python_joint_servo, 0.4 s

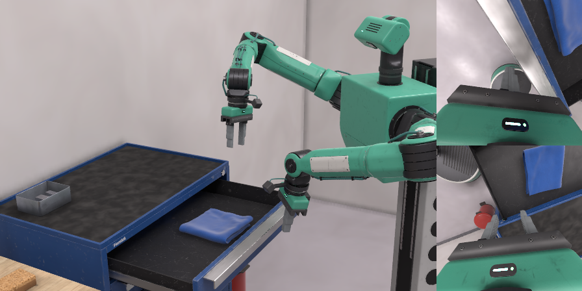R joints 120 34 -108 108 110 -76 -56, 547 -99 1073, 10 9 -99, 81 57 13, 50. L joints 111 56 -121 125 -93 62 -113, 494 233 916, 15 -14 -98, -1 -99 14, 0. Torso joints 594. Camera 1049 1663 1702, -23 -92 -33, -97 25 -3
right.servo_j([2.090, 0.588, -1.877, 1.878, 1.919, -1.322, -0.979])
right.gripper.move(0.050)
left.servo_j([1.942, 0.983, -2.108, 2.183, -1.617, 1.086, -1.970])
left.gripper.move(0.000)
torso.move(0.594)

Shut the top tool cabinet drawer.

right.servo_j([2.089, 0.589, -1.878, 1.877, 1.918, -1.321, -0.981])
left.servo_j([1.882, 0.766, -2.049, 1.989, -1.558, 1.060, -1.953])
